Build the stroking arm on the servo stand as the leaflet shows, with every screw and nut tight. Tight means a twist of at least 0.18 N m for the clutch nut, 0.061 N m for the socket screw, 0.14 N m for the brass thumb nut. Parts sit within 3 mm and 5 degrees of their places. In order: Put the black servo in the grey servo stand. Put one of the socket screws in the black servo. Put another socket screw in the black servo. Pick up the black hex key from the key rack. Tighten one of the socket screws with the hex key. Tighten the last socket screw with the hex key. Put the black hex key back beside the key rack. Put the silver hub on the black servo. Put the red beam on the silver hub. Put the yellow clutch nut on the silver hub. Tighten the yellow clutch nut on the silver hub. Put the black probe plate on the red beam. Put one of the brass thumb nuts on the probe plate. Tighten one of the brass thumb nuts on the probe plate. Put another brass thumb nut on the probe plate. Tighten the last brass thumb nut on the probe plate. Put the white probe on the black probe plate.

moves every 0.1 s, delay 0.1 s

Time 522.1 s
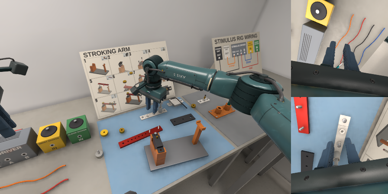C537 R510607364500600500425500566026e567552317 L416572305500600500556500417019e369532249 E494537

hold
R505508502
R509514505
R507511504
hold
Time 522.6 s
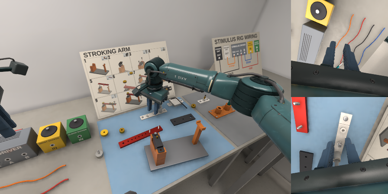C537 R512611365500600500425500566026e569553316 L416572305500600500556500417019e369532249 E494537

hold
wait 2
R501500500500500500474
hold
R500500500
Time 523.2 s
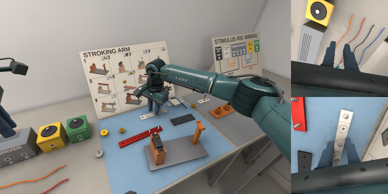C537 R512611365500600500425500566021e569553316 L416572305500600500556500417019e369532249 E494537

hold
hold
hold
hold
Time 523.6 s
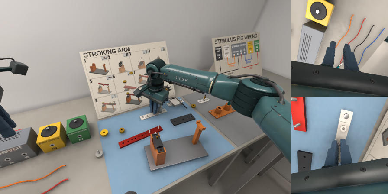C537 R512611365500600500425500566007e569553316 L416572305500600500556500417019e369532249 E494537

hold
R500481499500495500500
R500462496500490500500
R500452489500486500500
R500455481500483499500
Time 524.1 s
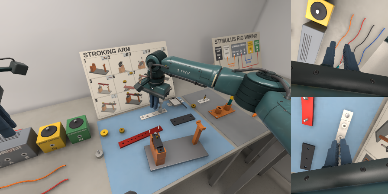C537 R512598363500600500417500556007e571547317 L416572305500600500556500417019e369532249 E494537

R501460472500482499500
R501466463500482500500
R501473457499482500500
R500479453499481500500
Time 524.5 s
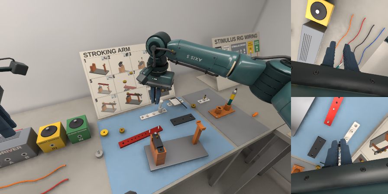C537 R512585351500600501407499536007e576542315 L416572305500600500556500417019e369532249 E494537

R500486451499481500500
R500491449499482500500
R501496448499482500500
R501500448499482500500
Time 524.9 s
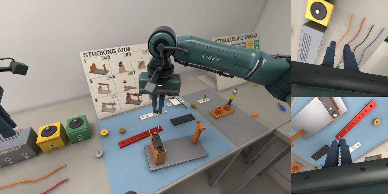C537 R512579327500600501400500506007e584540313 L416572305500600500556500417019e369532249 E494537

R500505448499482499500
R500510450499482499500
R500518462499485500500
R500523476499489501500e502511500
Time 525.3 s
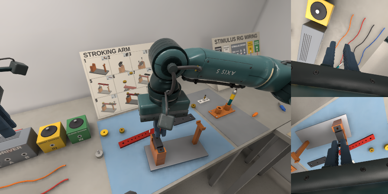C537 R512583308501600501402501480007e585542313 L416572305500600500556500417019e369532249 E494537

R500517489e501505499
R499506496499498500500e500500500
Re499502501
hold
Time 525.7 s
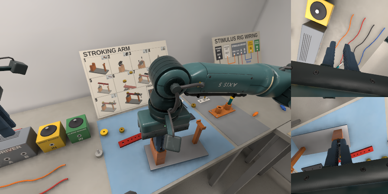C537 R512587305500600500403500475007e585544312 L416572305500600500556500417019e369532249 E494537

hold
R504506503498500499500
R506508506496500498500
R505507505496500499500
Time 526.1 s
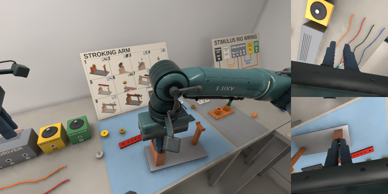C537 R513590306502600497403501475007e586546312 L416573305500600500556500417019e369532249 E494537

R501504502
hold
hold
hold
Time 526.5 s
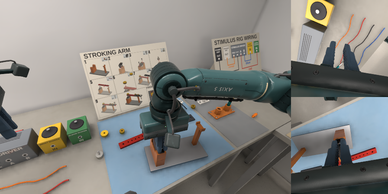C537 R513591307502600495403500475007e586547312 L416573305500600500556500417019e369532249 E494537

R500500499
R500501499
R500502499
R500503500
R500505500
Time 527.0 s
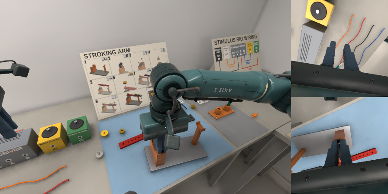C537 R513592306502600495403500475007e586547312 L416573305500600500556500417019e369532249 E494537

R500507500
R500505500
hold
hold
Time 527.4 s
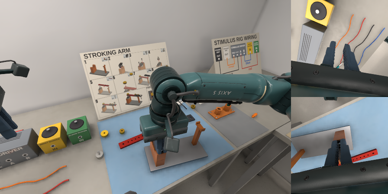C537 R513594306502600495403501475007e586548312 L416573305500600500556500417019e369532249 E494537

hold
R500501500500500500512
hold
hold
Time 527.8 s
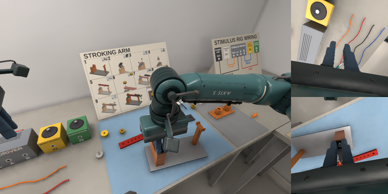C537 R513594306502600496403501475016e586548312 L416573305500600500556500417019e369532249 E494537

hold
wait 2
R500481500501509500500
R500462501502518500500
R499454501504525500500e498469500
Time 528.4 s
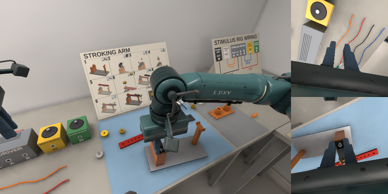C537 R513589306501600496401501484019e586544312 L416573305500600500556500417019e369532249 E494537

R499459501504527500500e500461497
R500475501502518500500e501470496
hold
R500500500
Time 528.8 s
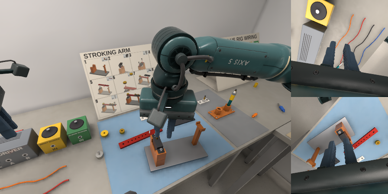C537 R513575307500600500401500513019e586533311 L416573305500600500556500417019e369532249 E494537

hold
hold
hold
B500499503
B499494511
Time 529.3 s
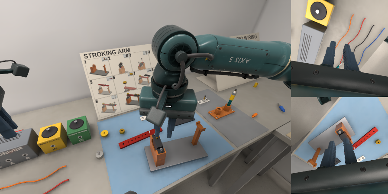C537 R513575307500600500401500513019e586533311 L416573305500600500556500417019e369532249 E494537

B497486523
B496478534
B496473544
B496469551
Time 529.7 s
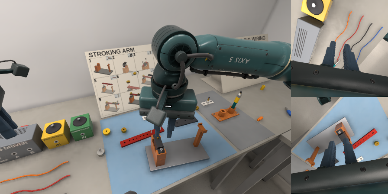C537 R513575307500600500401500513019e586533311 L416573305500600500556500417019e369532249 E494537

B496467555
B496466555
B496468552
B496471547
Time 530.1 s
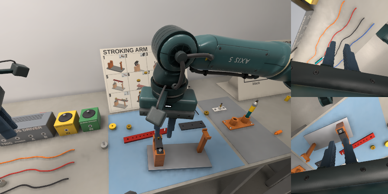C537 R513575307500600500401500513019e586533313 L416573305500600500556500417019e370532246 E494537

B496476540
B497482530
B498489518
hold
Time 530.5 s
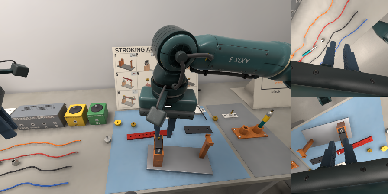C537 R513575307500600500401500513019e586533312 L416573305500600500556500417019e369532249 E494537

hold
hold
hold
hold
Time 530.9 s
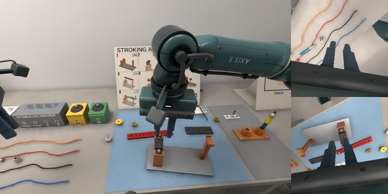C537 R513575307500600500401500513019e586533311 L416573305500600500556500417019e369532249 E494537

R515504514500499500507
R530507528500497500500
R538510536500496500500
R539510537500496500500
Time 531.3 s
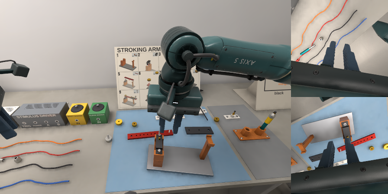C537 R521577314500600500401500510026e596537307 L416573305500600500556500417019e369532249 E494537

R539511537500497500500
R539512537500497500500
R538513537500497500500
R538514537501497500500
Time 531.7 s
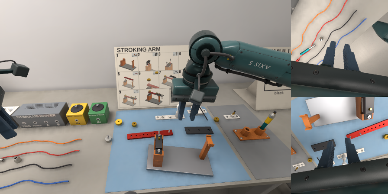C537 R538582330500600499400500505026e606542300 L416573305500600500556500417019e369532249 E494537

R538515537501496500500e513505489
R538517536501496500500e509504492
R537519536501497500500e507505494
R536522535500497500500
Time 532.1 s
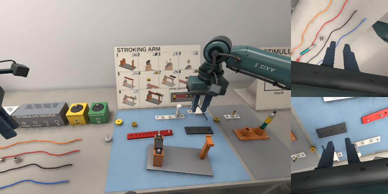C537 R555588345500600500400500500026e611544296 L416573305500600500556500417019e369532249 E494537

R533528532500496500500
R530533529501496500500
R520536520501497500500
R510535510
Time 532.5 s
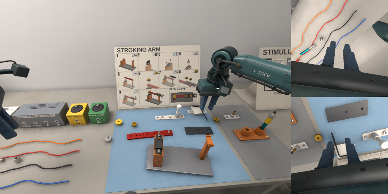C537 R569601358500600499400500495026e611549296 L416573305500600500556500417019e369532249 E494537

R503522504501499499500
R500508501
hold
hold
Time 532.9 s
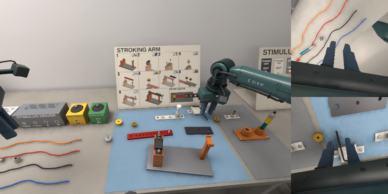C537 R570609359500600500400500494026e610551296 L416573305500600500556500417019e369532249 E494537

R501511501 Le501504501
R503521501
R502517501
R500505501500500501500
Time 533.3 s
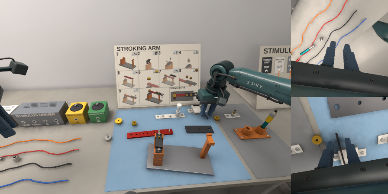C537 R571612359500600500400500494026e610552296 L416571305500600500556500417019e369531249 E494537

hold
hold
R501500500500500500474
hold
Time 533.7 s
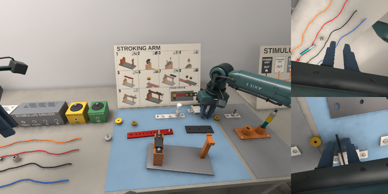C537 R571613360500600500400500494025e610553296 L416571305500600500556500417019e369531249 E494537

hold
hold
hold
hold
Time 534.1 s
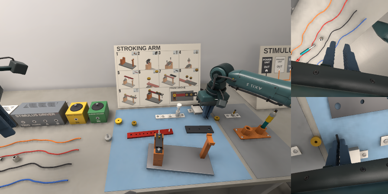C537 R571613360500600500400500494003e610553296 L416571305500600500556500417019e369531249 E494537

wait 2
R499487499500513500500 L500500500500500500516
R497474499500527500500
R494468497500537499500
R490470494500543499500
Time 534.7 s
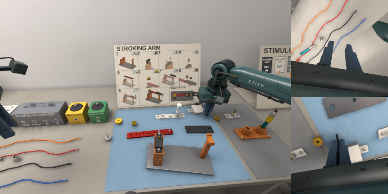C537 R571608359500600500401500513003e611551296 L416571305500600500556500417031e369531249 E494537

R486473491500546500500
R484476489500547500500
R482478488500546500500
R479479487500546500500e497489504
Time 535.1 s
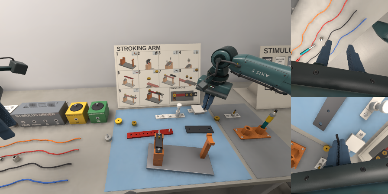C537 R564595355500600500435500576003e610547297 L416571305500600500556500417035e369531249 E494537

R478482486500547500500
R478483486500547500500
R478484485500547500500
R477485485500547500500
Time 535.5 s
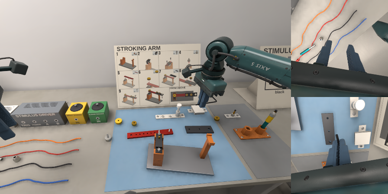C537 R555587350500600501498499600003e608544299 L416571305500600500556500417035e369531249 E494537

R477487484500547500500
R476487484499546500500 L503499501500499500500
R476488483496547496500e483488512 L518493503500492500500
R477489482492547492500e478480514 L535486507500484500500
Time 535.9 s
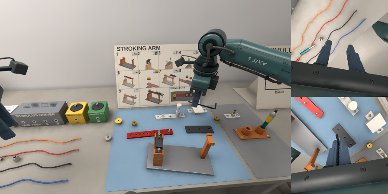C537 R546582344501600500554500584003e605542301 L416571305500600500556500417035e369531250 E494537

R478489481489547491500e475472513 L546481509500480499500
R476489480487547493500e478477510 L549480509499479498500
R474488480485547496500e482488508 L551481508495479492500
R473489480484547498500 L553482508491479486500
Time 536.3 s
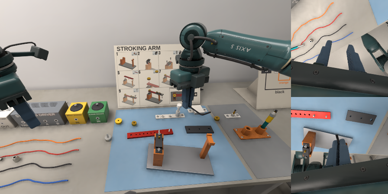C537 R534577335504598479598500522003e594532307 L436563309502600498578498438035e379520265 E494537

R471490480484547500500 L554482508490480482500
R469490480485546503500 L555483508491480481500
R469489481486546506500 L556484509492480480500e513496516
R469489483487547508500 L556485511493479479500e511497513
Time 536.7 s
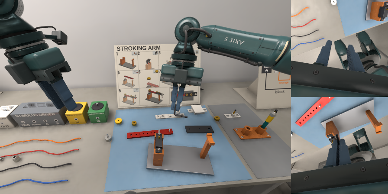C537 R521572326481590462590500456003e595532307 L460555312528595489589470465035e386517275 E494537

R469490486488547511500 L556487512496479479500e508501511
R470491489490547513500 L555490512497479478500e506505510
R474492492493547514500 L549492512499480478500e502505505
R480493495496543514500 L540494510500481480500
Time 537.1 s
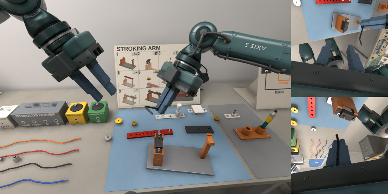C537 R509568321444579474541500409003e607534299 L483551317557582496582443495035e390518279 E494537

R489495497498527510500 L523496506501488487500
R496497499499510505500 L507498503501495494500
L499500502
hold
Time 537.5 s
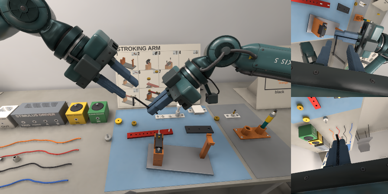C537 R504566320430571493509499400003e611534295 L491549319569572506572431506035e389519279 E494537

hold
hold
L501501500
hold
hold
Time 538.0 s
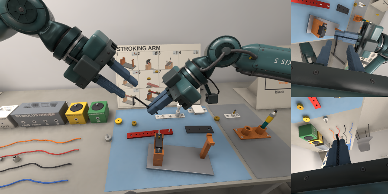C537 R504566320430571493510500400003e612534294 L491550319569572506572431506035e389519279 E494537

hold
L504508498
L509516497
L512519498500499500500
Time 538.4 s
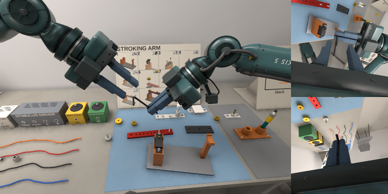C537 R504566320430571493510500400003e612534295 L493552319569572506572431506035e390520280 E494537

L513517500
L514515501
L514514501
L509509501
